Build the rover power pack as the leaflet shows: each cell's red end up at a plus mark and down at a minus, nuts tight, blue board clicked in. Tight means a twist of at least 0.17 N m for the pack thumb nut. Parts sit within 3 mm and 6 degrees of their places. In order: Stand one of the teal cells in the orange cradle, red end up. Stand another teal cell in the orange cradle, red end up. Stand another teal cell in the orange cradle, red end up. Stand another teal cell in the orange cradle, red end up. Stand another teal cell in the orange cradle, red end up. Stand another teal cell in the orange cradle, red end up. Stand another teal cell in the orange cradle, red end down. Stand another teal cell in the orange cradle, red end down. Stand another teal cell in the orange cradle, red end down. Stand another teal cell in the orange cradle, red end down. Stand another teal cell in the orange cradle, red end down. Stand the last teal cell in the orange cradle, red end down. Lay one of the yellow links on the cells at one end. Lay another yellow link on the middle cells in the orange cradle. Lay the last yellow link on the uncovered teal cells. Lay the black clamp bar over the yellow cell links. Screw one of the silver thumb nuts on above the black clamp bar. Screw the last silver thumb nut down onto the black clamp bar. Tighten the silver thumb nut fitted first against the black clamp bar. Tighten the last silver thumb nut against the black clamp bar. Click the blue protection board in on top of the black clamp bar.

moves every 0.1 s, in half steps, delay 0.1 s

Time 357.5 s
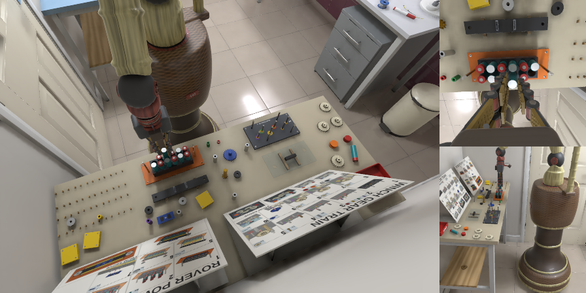C561 R454667339500600500407500462016e450512400

R500506502
R500506502
R502506502
R502506502
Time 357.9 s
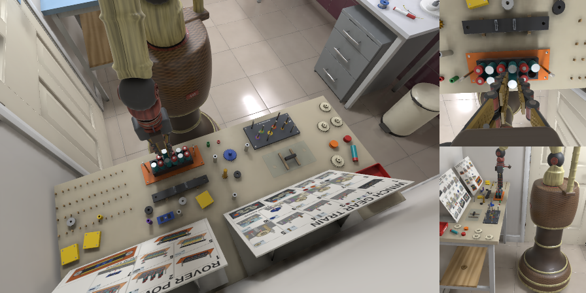C561 R454669339500600500407500462016e450513398

R500506502
R500506502
R500506502
R502504502498500500510
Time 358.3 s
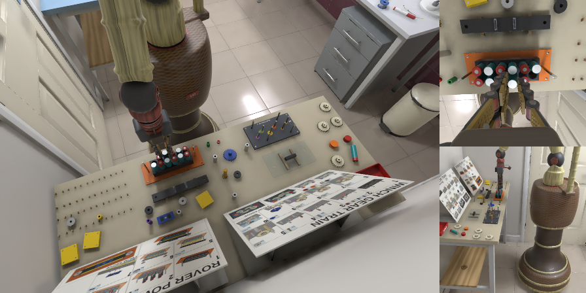C561 R454671339500600500407500462016e450514397

R502500502500500500507
hold
hold
R500498502498500500500
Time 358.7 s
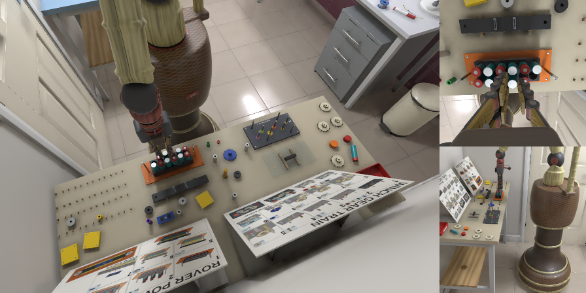C561 R454672339500600501407500462018e451514397

hold
hold
hold
hold
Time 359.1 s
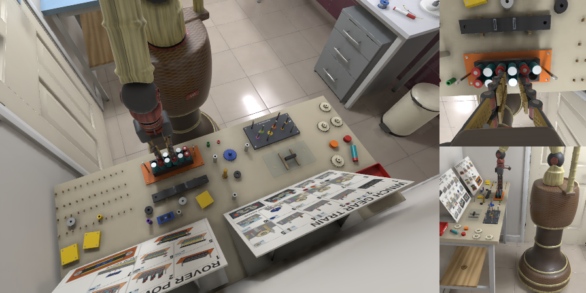C561 R454672339500600500407500462023e450514397

R501496504
R503496506
hold
hold
hold
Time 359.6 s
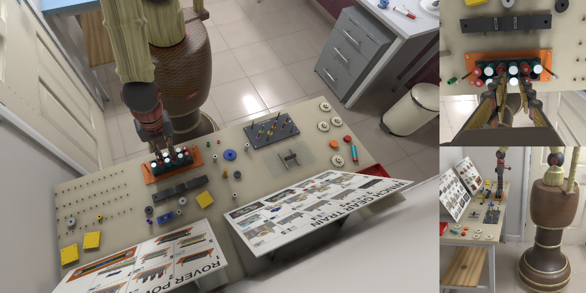C561 R454672340500600500407500462023e451514397

R504472503500498500500
R512450504500494500504
R540442503500484502500
R571458509500470502500
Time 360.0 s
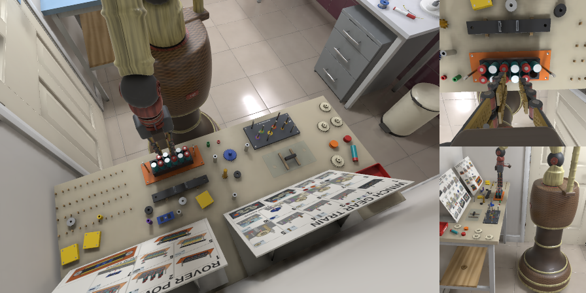C561 R458664340500600500409500458023e452510402

R604476508499454504500
R624492508499444504500
R634498508498440502500
R634498509498436502500
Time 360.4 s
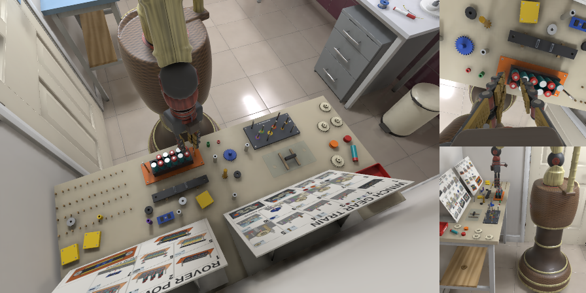C561 R478662341497600499427497432027e460509404

R634496509498434502500
R632496511497434504500
R632498509497434504500
R632498509498434502500
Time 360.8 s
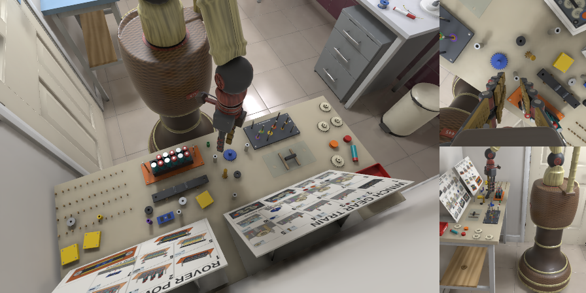C561 R506662343494600495466493406027e474512405

R632498507497434504500
R630496507497434504500
R632496507497434504500
R630498509497434504500
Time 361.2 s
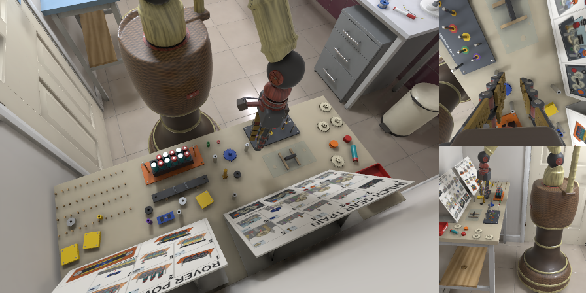C561 R534662344493599491513492401027e488516406

R632498507497436506500
R630498507497438506500
R632496507497440506500
R632496509497440506500
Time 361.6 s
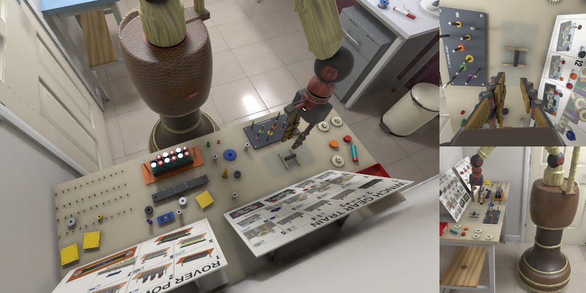C561 R566662346493599486560493420027e507525408

R634496509495442505500
R634496508495444505500
R636498508495448505500
R636496508497452506500
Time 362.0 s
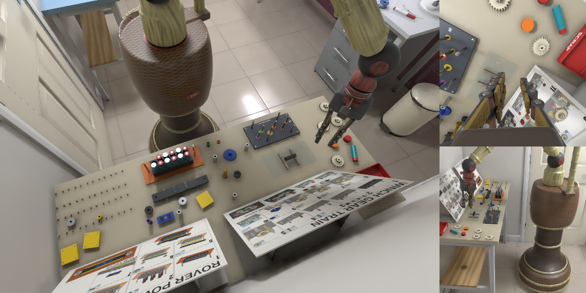C561 R594662348494598481587495451027e522536409

R636498510497454506500
R632500509496458503500
R608516508496466503500
R580532504498476502500
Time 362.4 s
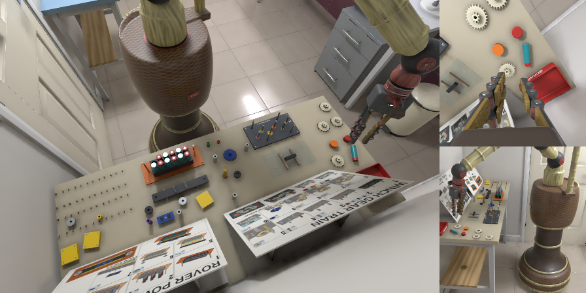C561 R619663350495597478597499476027e534550410

R542550501498484500500
R516552498498490498500
R498534498498496498500
hold
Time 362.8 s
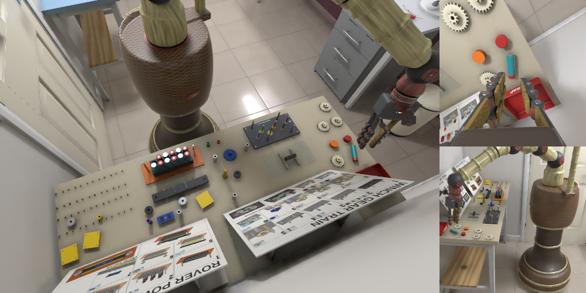C561 R628673350496597477599501487027e542564410

hold
hold
hold
hold
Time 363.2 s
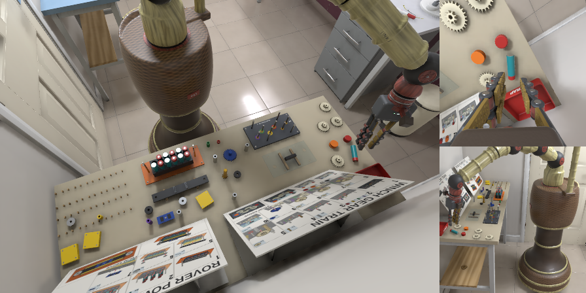C561 R628673350497597476599500487027e542565410

R496496499
R494496499
R492494499
R494494499
hold
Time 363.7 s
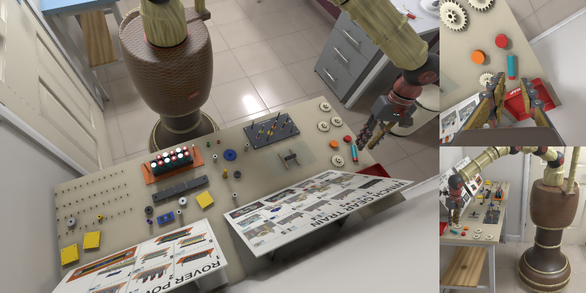C561 R628674350497597476599500487027e542565410

hold
R496530501
R494560499
R494576501
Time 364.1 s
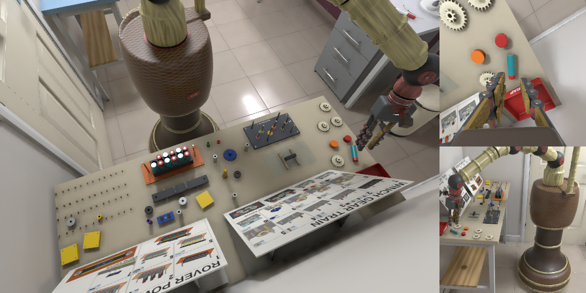C561 R627677350497597476599500487027e543569409

R496562499
R496534501
R496508501
hold
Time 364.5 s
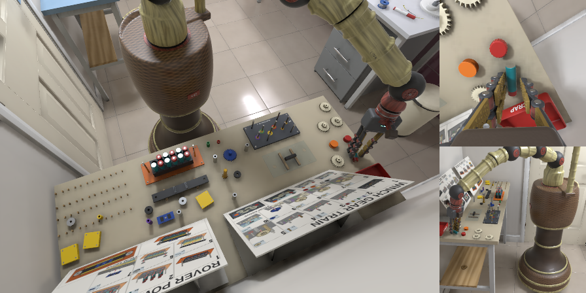C561 R627689349496597476599500487027e544574409

R496498501500500500473
R496498501
hold
hold
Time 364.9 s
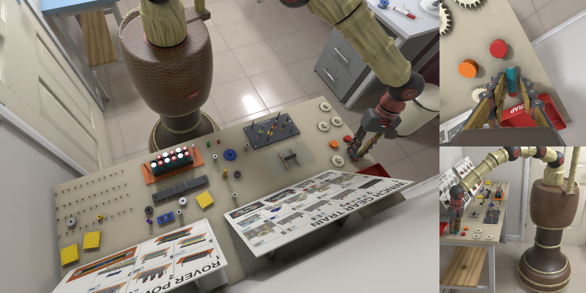C561 R627689350496597476599500487027e544575409

hold
hold
hold
hold
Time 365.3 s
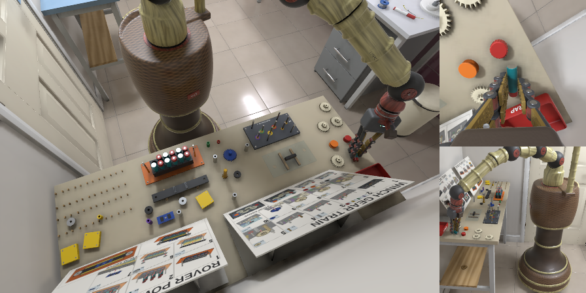C561 R627689350496597476599500487018e544574409

hold
hold
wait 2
R496494501
hold
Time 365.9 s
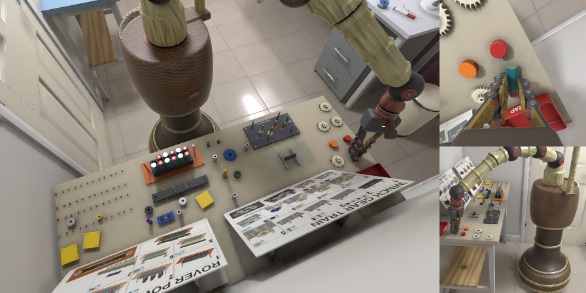C561 R627689350496597476599500487017e544574409

hold
hold
R498470502
R496442501
R496400501500504498500
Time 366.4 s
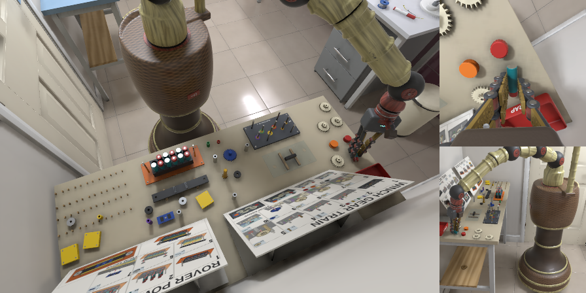C561 R627686350497597476599500487017e543570409

R490380503503510496500
R478382499503514496500
R454406494503518496500
R421444490503526494500
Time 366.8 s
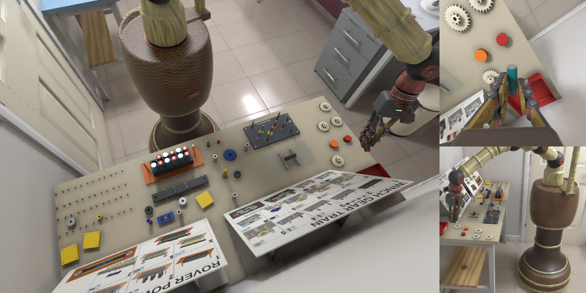C561 R624664350498597477598498480017e537554410

R391468486505532493500
R367486485505538493500
R361490484505542493500
R359494486505546493500
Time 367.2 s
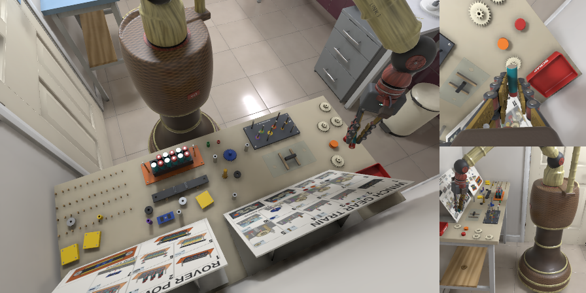C561 R602658346499598480590492457017e522536409

R359496484505550493500
R359494484505552491500
R361494484507554491500
R361494484507556491500
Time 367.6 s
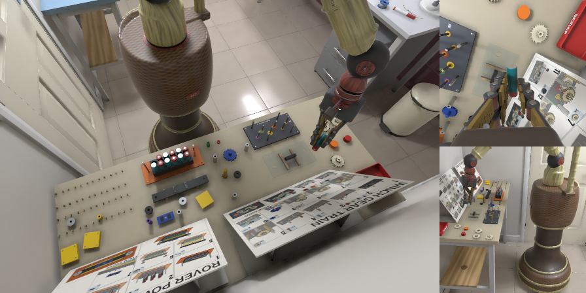C561 R573658343500599484568488428017e505524407

R363496484507558491500
R363496484505558491500
R363494484505560491500
R365494486505562491500
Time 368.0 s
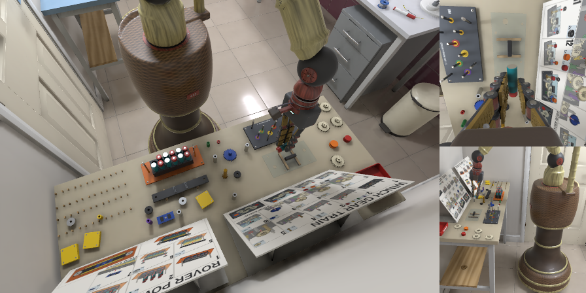C561 R545658339502599488532488406017e489516406

R365496486507562493500
R367496485507564493500
R369496485503564490500
R376498490486560482500
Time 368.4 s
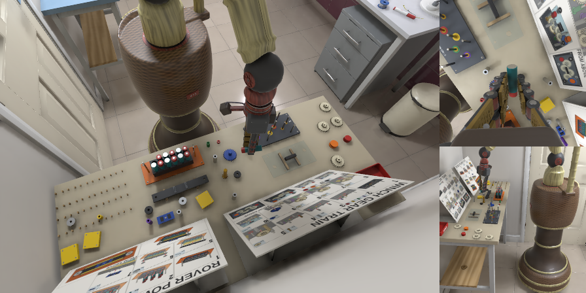C561 R517657336505600491486492401017e475512406

R382498495471556478500
R385496499461554477500
R389496498459554476500e448486540
R394500496459552474500e458494525
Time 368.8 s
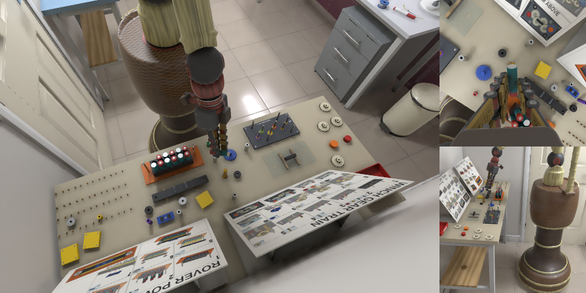C561 R493657334513594468446479418017e461507415

R398502491461548475500
R404502477466540479500
R420498465472536484500
R418498447470538482500
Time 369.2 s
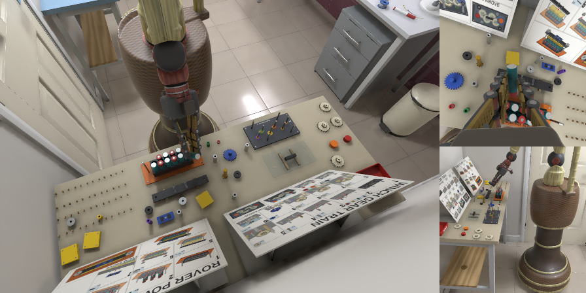C561 R475658333514581443421474444017e456508417

R408500435464542479500
R393502438460544479500
R383500450460544479500
R377500470460542481500
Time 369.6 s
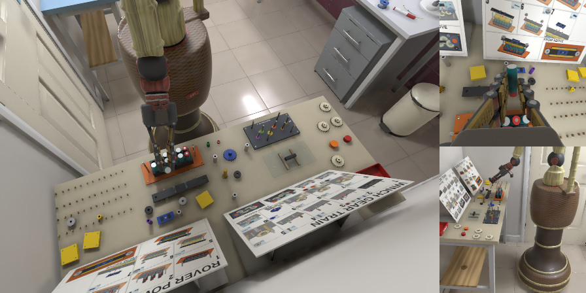C561 R456659320506564424406478475017e450515408

R375500486460540483500
R388510506464534485500
R410522525469528488500
R442544541473522490500
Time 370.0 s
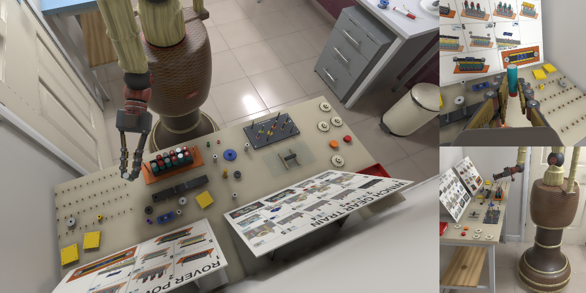C561 R431660317490543410401489506017e440528399

R471562551477516493500
R494570548480508495500
R504568535484504496500
R506566519490502497500
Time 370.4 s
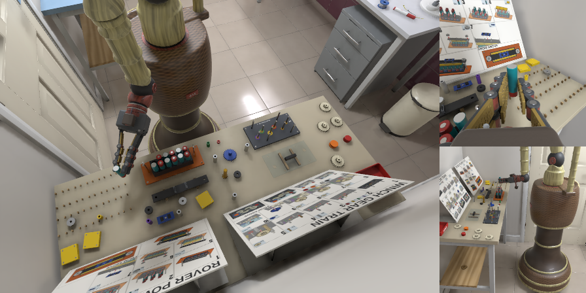C561 R423674326481527406402498519017e435553388

R503562506496500497500
R502538502
hold
R501496504500500500500
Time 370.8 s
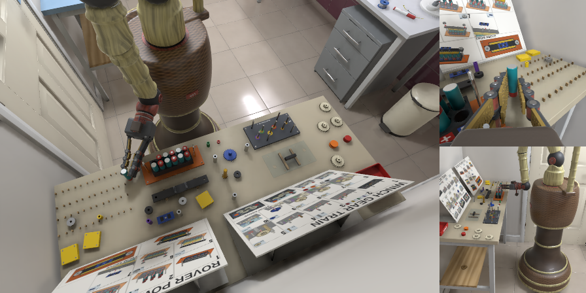C561 R423684328481524405402500519017e434564384

hold
hold
hold
hold
